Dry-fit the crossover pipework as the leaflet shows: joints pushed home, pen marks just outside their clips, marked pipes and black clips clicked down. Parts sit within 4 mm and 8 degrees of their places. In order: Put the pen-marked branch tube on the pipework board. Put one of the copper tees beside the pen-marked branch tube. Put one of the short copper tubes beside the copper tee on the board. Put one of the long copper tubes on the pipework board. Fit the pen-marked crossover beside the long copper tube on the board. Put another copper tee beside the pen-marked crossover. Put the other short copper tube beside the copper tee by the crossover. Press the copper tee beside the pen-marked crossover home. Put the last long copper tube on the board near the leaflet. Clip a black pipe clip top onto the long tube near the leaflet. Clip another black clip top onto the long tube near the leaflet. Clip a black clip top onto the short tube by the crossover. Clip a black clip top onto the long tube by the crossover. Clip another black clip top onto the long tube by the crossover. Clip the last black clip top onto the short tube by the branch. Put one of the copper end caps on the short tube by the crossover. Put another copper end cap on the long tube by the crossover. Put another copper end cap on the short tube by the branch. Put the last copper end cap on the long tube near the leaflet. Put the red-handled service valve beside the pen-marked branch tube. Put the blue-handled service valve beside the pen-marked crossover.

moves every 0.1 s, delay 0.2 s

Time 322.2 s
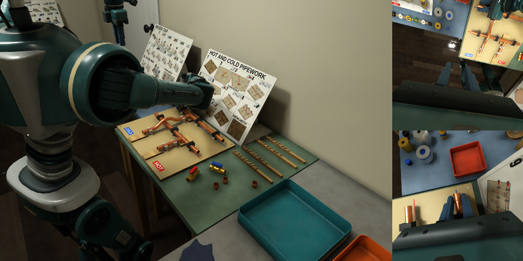C535 R480662532466581548582500557019e502595434 L425582516500600500558500418030e351522507

R502500497
R503500497500500500500
R503500497
hold
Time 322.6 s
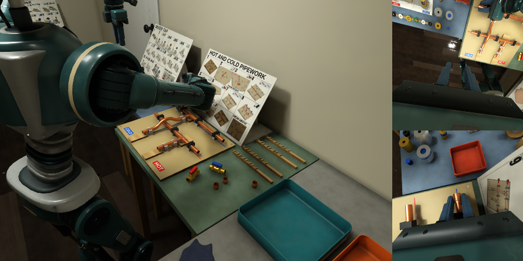C535 R480662531466581548582500558019e503595433 L425582516500600500558500418030e351522507

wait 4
R502501498
R501502499499500499515
R501501499499500499508
hold
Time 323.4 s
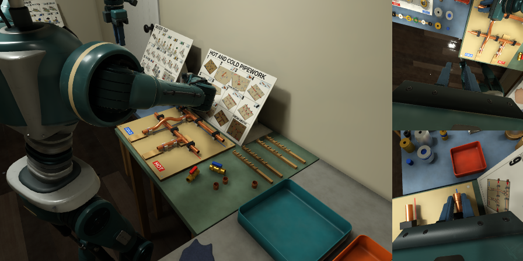C535 R480662531466580549582500557019e504595433 L425582516500600500558500418030e351522507

R500500501
hold
hold
hold
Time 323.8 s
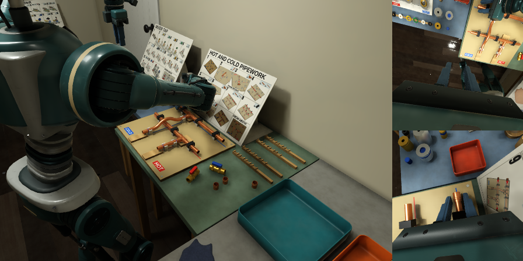C535 R481662531466581548582500557027e503595433 L425582516500600500558500418030e351522507

R500498500
R500496500
R500493500
R500490500e506492500
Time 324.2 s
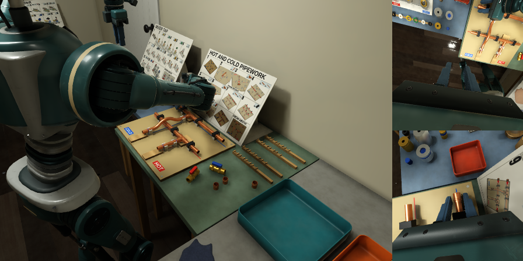C535 R481662531466581548582500558027e503595434 L425582516500600500558500418030e351522507

R502487498e509488498
R504484494498500499504e511487496
R507482486496500497500
R509481478494499495500
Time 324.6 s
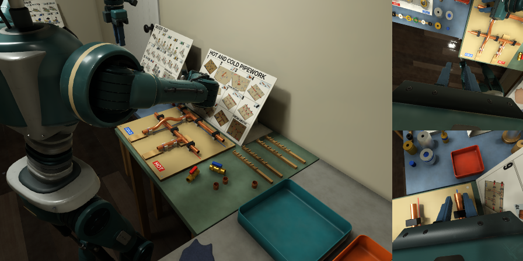C535 R481657530467581548582500557027e506592433 L425581516500600500558500418030e351522507

R514481469491498494500
R518483462488497492500
R521488457487497490500
R522492455487497489503
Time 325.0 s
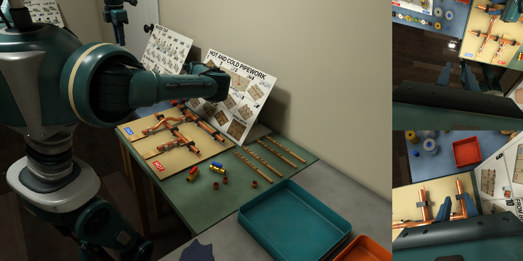C535 R486649519473588538581500559031e514584428 L425582516500600500558500418030e351522507

R524496454486497489500e514480484
R525499454485497488500e511481486
R526501453485497487496e510485485
R526501452485497487500e509487485
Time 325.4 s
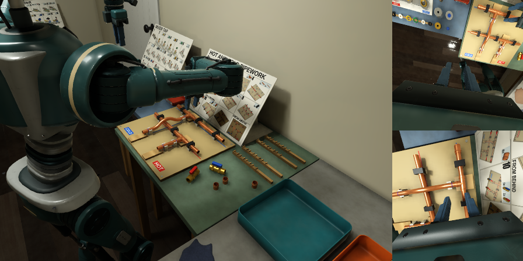C535 R496646500487597519578498562034e521575420 L425581516500600500558500418030e351522507

R526501451485497488500e508488486
R526500452485497488500
R526500453485497487500
R526500454485497487500
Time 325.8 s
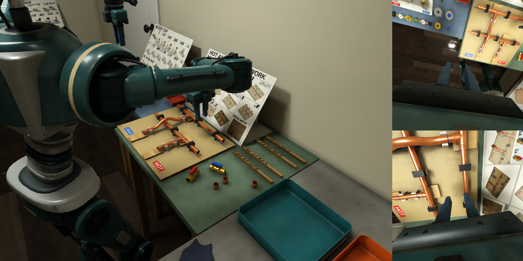C535 R508646479506600498575497566030e526569414 L425582516500600500558500418030e351522507

R526499453485497487500
R526499453485497487500
R526499454485497487500e504493488
R526499454485497487500e503494490
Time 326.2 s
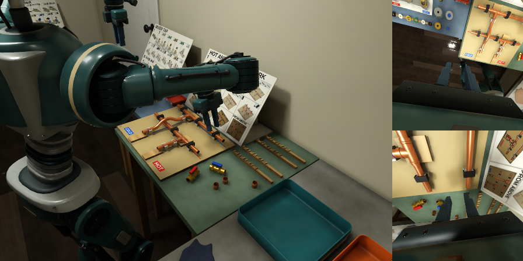C535 R519645459525594478571497570030e528566407 L425582516500600500558500418030e351522507

R526500455486497487500e504497487
R526502456487498488500e504500486
R525505458488498489500
R524508459489498490500
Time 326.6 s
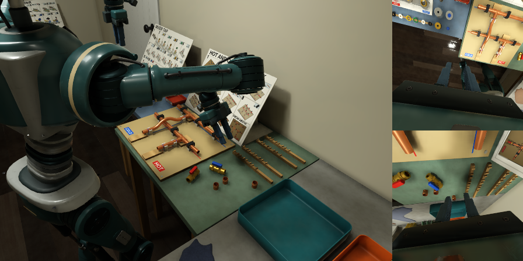C535 R530645439544581461568499574030e530564401 L425582516500600500558500418030e351522507

R523511460490498490500
R522514463492498491500
R519515469494498493500e501512486
R516516475495499495500e500514488
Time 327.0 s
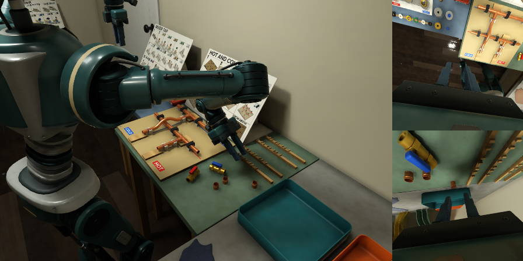C535 R541649422557566451565500576030e532566395 L425581516500600500558500418030e351522507

R513516482497500497500e500511493
R509516489499499498500e499513495
R506513494e499512495
R504511495500500500500e499509497
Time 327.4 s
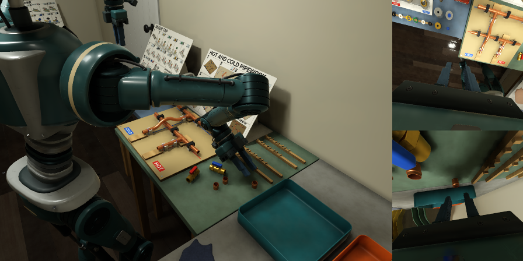C535 R548656412562559448564500577030e532571390 L425582516500600500558500418030e351522507

R502508498e499506499
R501504499
R501502500
hold
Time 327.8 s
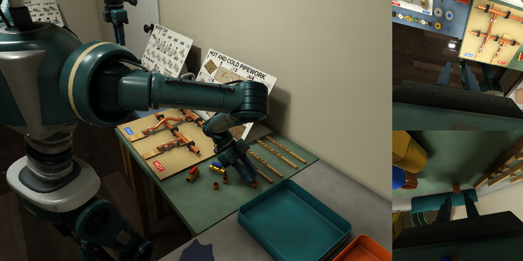C535 R549660410562559448564500577030e531575388 L425581516500600500558500418030e351521507

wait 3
R500501500
R500502499
R501504499
R502506499
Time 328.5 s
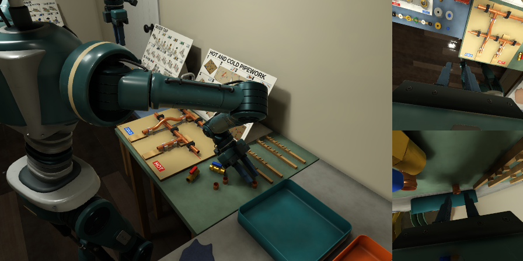C535 R549661410562559448564500577030e531575388 L425582516500600500558500418030e351521507

R502507498
R502507498
R502507498
R502506499e499506499
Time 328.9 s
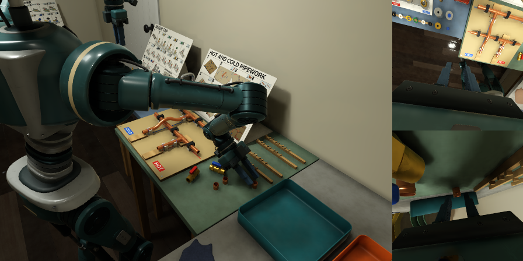C535 R550663410562559448564500577030e531577389 L425582516500600500558500418030e351521507

R501505499e499507497
R501503499e499506496
hold
hold
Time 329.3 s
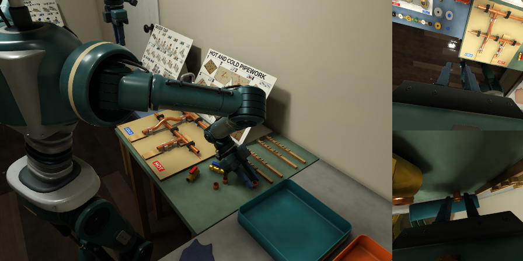C535 R551666409562559448564500577030e531579389 L425582516500600500558500418030e351521507

hold
R500500500500500500470
hold
hold
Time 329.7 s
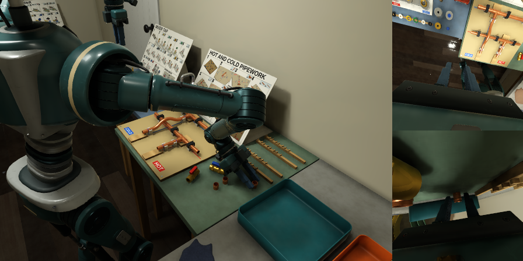C535 R551666409562559448564500577029e531580388 L425582516500600500558500418030e351521507

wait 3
R499499500
R499497501
R499494501
R498491501
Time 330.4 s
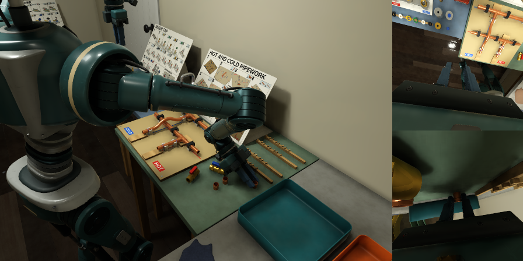C535 R551666409562559448564500577019e531579388 L425582516500600500558500418030e351521507

R496488503
R493485506502501502500
R490481509504501504500
R486478513506502506500
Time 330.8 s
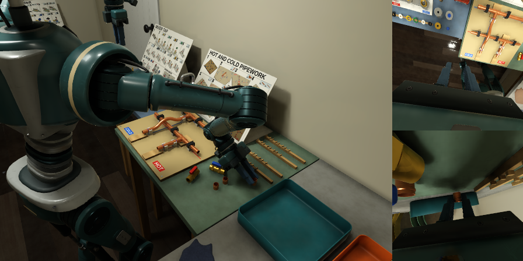C535 R550662410562559448564500577019e531578387 L425582516500600500558500418030e351521507

R481476518507502509500
R476475522509503511500
R472478527511503512500
R470483532512503512500
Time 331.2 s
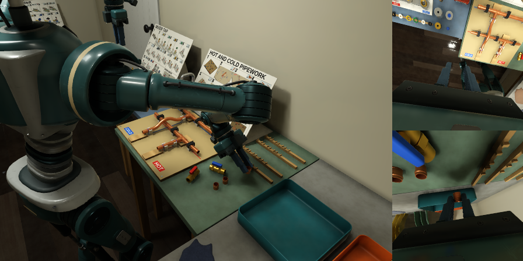C535 R544653416555569453566500575019e532573383 L425582516500600500558500418030e351521507

R467490536512503512500e501494511
R465495539512503511500e500496518
R463498540512503511500
R462500541513503511500
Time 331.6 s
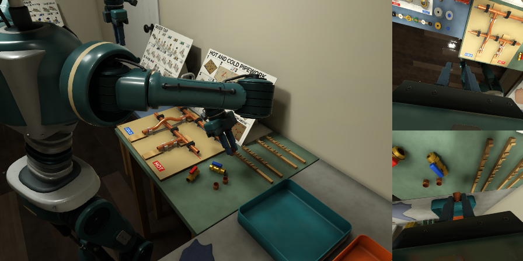C535 R530645429539585464569499572019e532569384 L425582516500600500558500418030e351522507

R463500542513502511500
R463499542513502511500
R463500542512503511500e496504522
R463499543513503511500e495504522
